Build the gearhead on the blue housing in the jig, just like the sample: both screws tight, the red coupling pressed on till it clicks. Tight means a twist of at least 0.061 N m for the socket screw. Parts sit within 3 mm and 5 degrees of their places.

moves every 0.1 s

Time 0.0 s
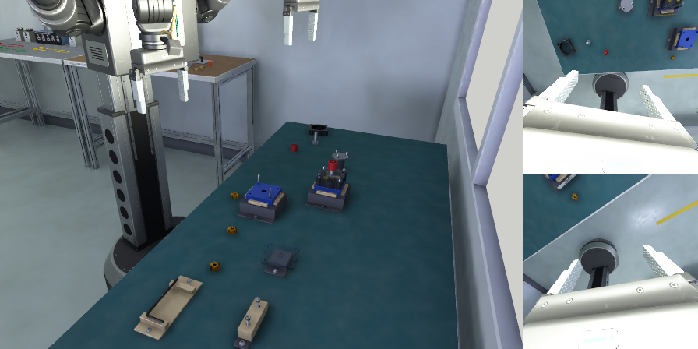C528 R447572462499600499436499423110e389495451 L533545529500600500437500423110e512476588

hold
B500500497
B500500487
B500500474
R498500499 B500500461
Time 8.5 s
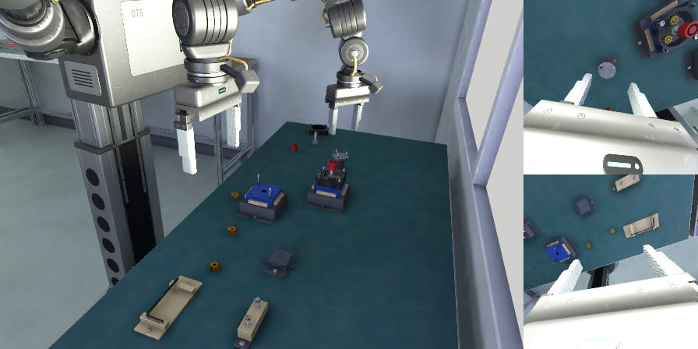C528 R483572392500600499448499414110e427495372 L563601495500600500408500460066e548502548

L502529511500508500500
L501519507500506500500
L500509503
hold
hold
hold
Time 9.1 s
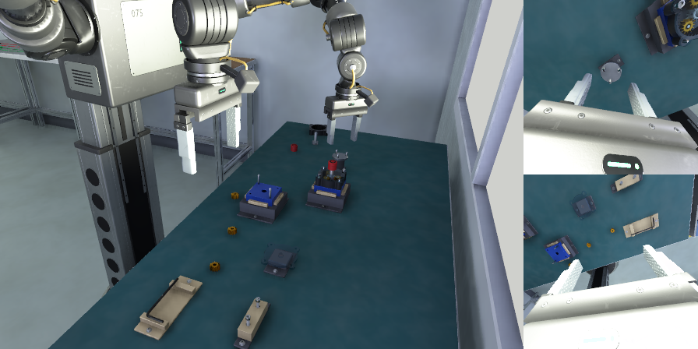C528 R483572392500600499448499414110e427495372 L563608498500600500406500467066e550508550

L500502500500502500500
L500505500500505500500
L499511500500508500500e502510499
L499515499500511500500e503516500
L500518499500510500500e504520501
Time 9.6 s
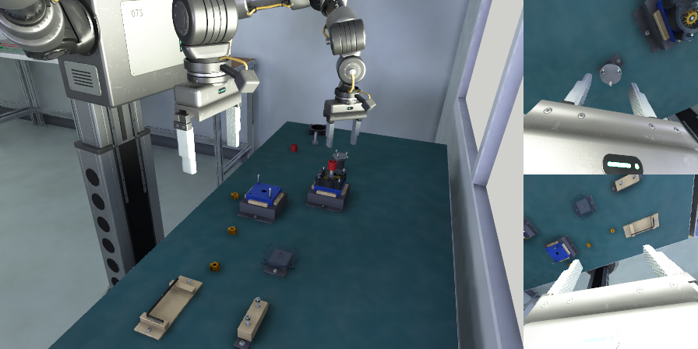C528 R483572392500600499448499414110e427495372 L563612498500600500403500476066e551511549

L500518500500508500500
L500516500500505500500
L500515500
L500510500
L500506500
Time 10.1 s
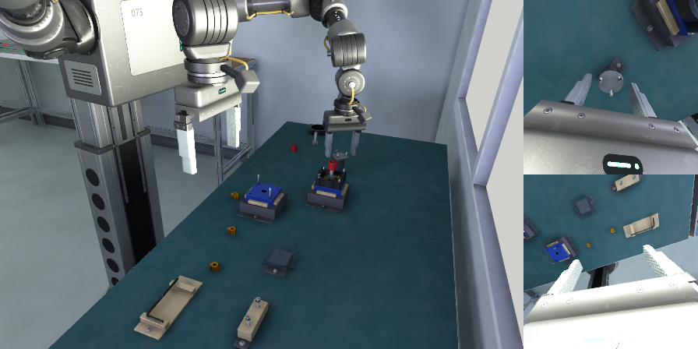C528 R483572392500600499448499414110e427495372 L563619497500600500401500484066e552518548

hold
L500501500
L500500500
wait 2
L500500500500500500460
L500500500500500500460
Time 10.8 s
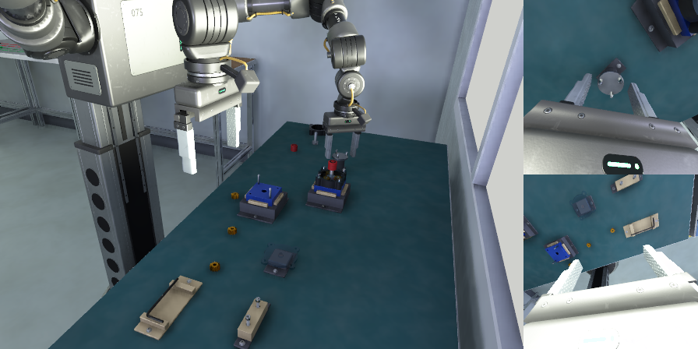C528 R483572392500600499448499414110e427495372 L563620497500600500401500484060e552518548

L500500500500500500460
L500500500500500500460
L500500500500500499490
L500500500500500499490
L500498500500500500490
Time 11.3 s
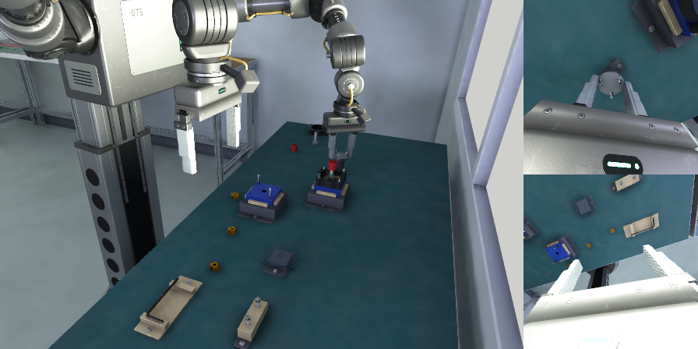C528 R483572392500600499448499414110e427495372 L563620497500600500401501484044e552518548

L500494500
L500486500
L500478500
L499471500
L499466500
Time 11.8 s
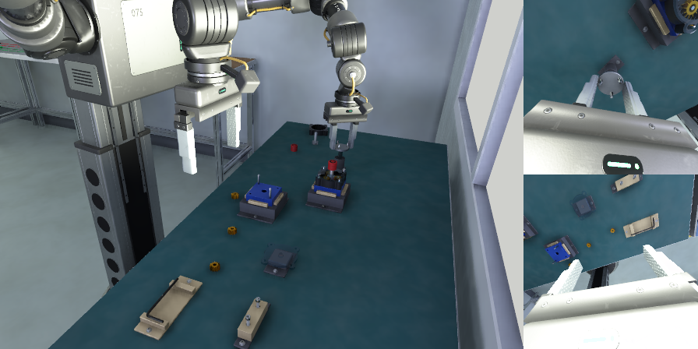C528 R483572392499600499448499414110e427495372 L563611497500600500401500484044e551514550

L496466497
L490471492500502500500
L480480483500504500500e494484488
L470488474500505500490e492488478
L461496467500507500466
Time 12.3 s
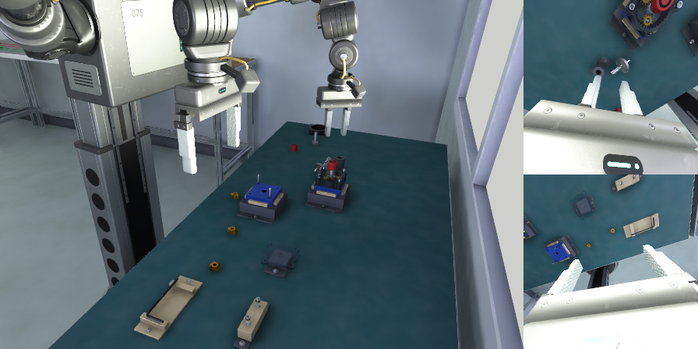C528 R483572392499600499448499414110e427495372 L555601490500600500401500489030e549505547

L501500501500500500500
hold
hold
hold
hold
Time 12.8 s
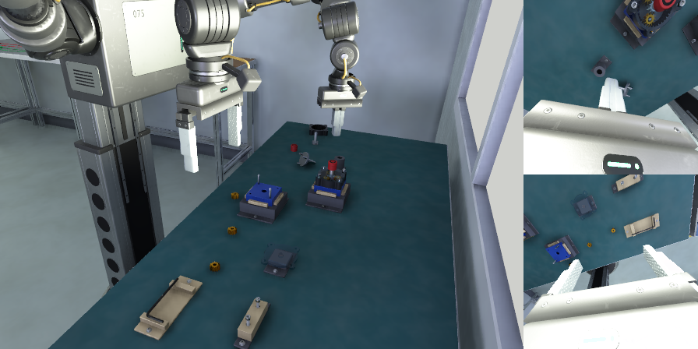C528 R484571393499600499449499414110e427495372 L557601493500600500401500488000e549505547

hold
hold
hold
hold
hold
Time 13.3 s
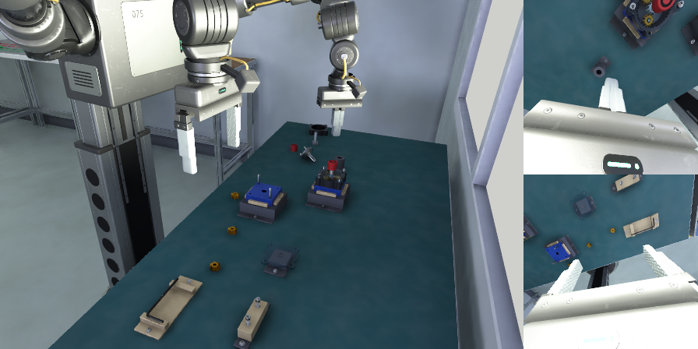C528 R483571392499600499448499414110e427495372 L557601492500600500401500488000e549506547

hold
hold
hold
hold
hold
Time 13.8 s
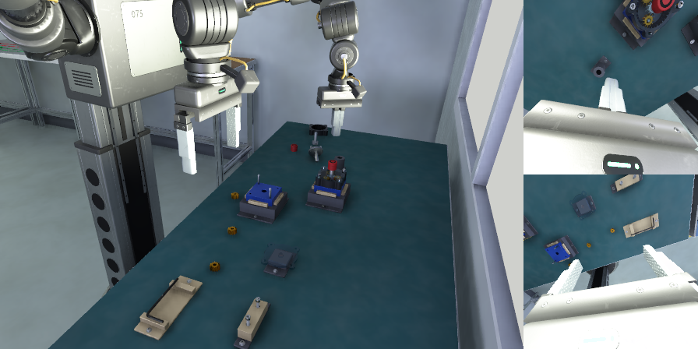C528 R483572392500600499448499414110e427495372 L557601492500600500401500488000e549506547

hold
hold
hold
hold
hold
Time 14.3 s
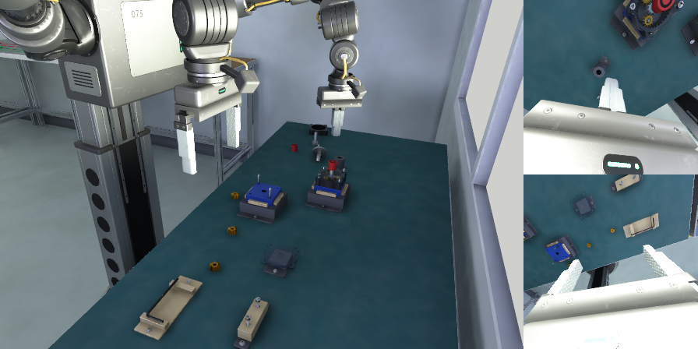C528 R483572392500600499448499414110e427495372 L557601492500600500401500488000e549506547

hold
hold
L500500505498502501540
L499500512496504501540
L499499525492507502540
L498499534489510502540
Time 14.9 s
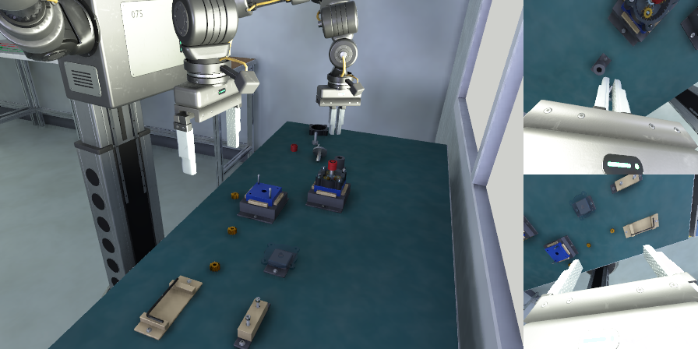C528 R483572392500600500448499414110e427495372 L557601496499600495400499493015e551506555

L498499541487513503540e502504571
L497500543486514502533e497506575
L496499544485514502500
L496499544485513501500
L496502542484512501500
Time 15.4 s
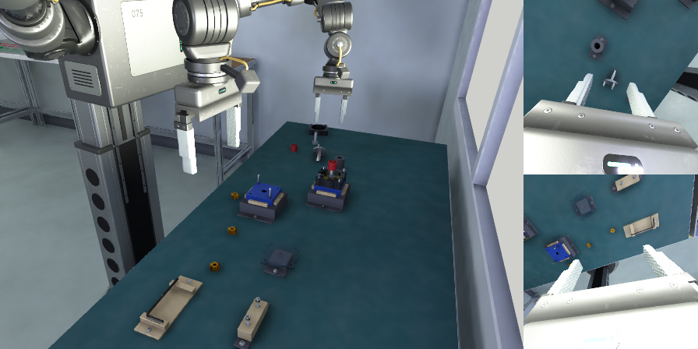C528 R483572392500600499448499414110e427495372 L555600517492596473401497516062e549510591

L497508537485511500500
L498519525485508501500
L498529513486505502500
L499537504487502503500
L500538500488500503500
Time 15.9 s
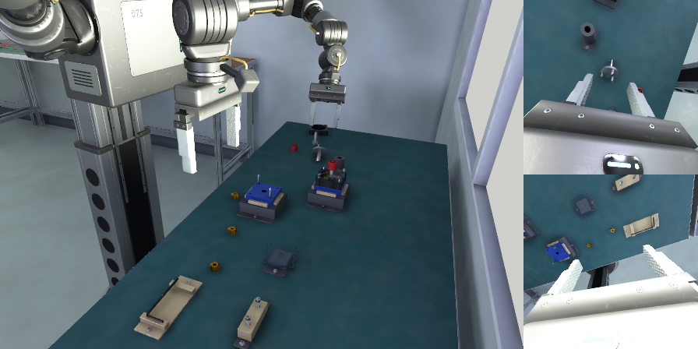C528 R483571392500600499448499414110e427495372 L554608527486587453404500528062e541523613

L500532499491500503500
L499522499494500502500
L500510499
L500503499499499500500
L500500499
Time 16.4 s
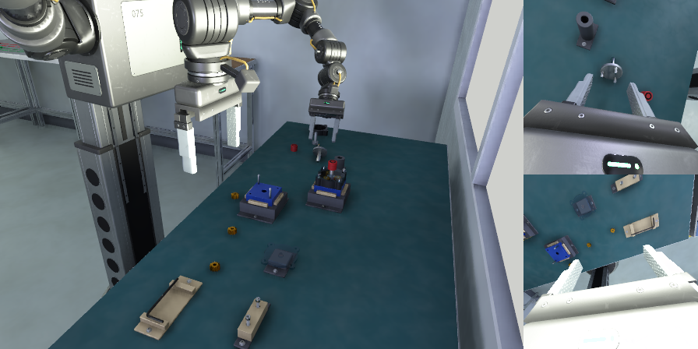C528 R483571392500600499448499414110e427495372 L554620527484581444404500528062e541530614

hold
hold
L499503498
L498506495499500500500
L497510492
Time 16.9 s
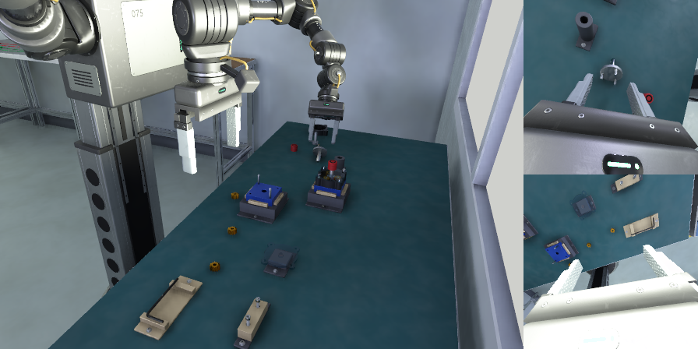C528 R483571392500600499448499414110e427495372 L554621526484581443404500527062e541531613

L497513491
L497515490
L497514491
L497510493
L498506495
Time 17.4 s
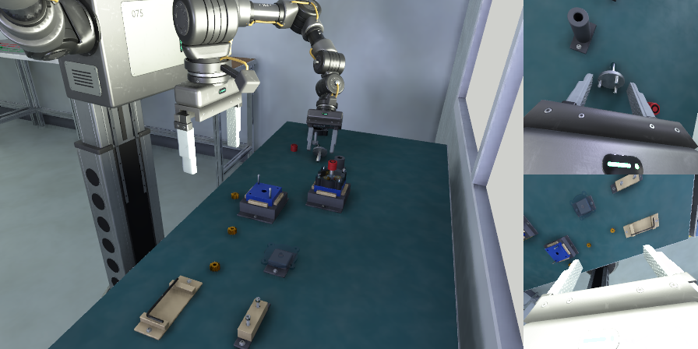C528 R483572392499600499448499414110e427495372 L553628522484581443404500527062e543534609

hold
hold
hold
L500500500500500500460
L500500500500500500460
L500500500500500500460
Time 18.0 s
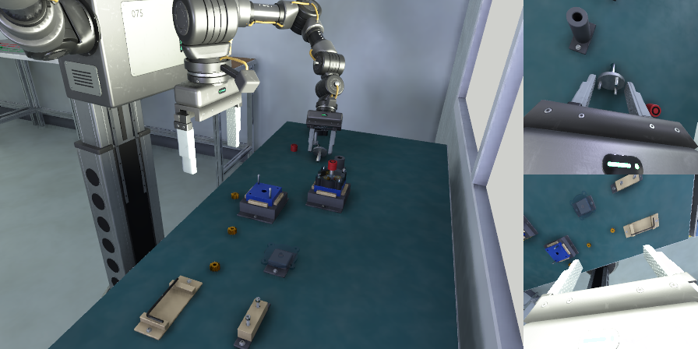C528 R483572392500600499448499414110e427495372 L552628521484581443404500527046e544535608

L500499500500500500460
L500499500500500500490
L500499500500500500490
L500499500500500500490
L500497500500501499500
L500494500500502498500
L500491500499508493500
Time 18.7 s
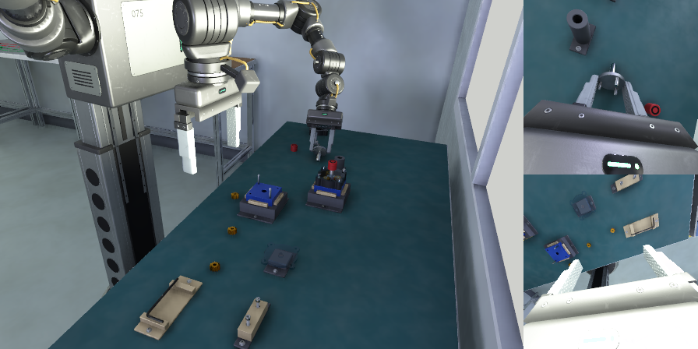C528 R483572392499600499448499414110e427495372 L553627521484581443404501528044e544534609

L500489500498515486500
L500490500498524478500
L501492501498531472500
L502494501499535469500
L502495501500537468500
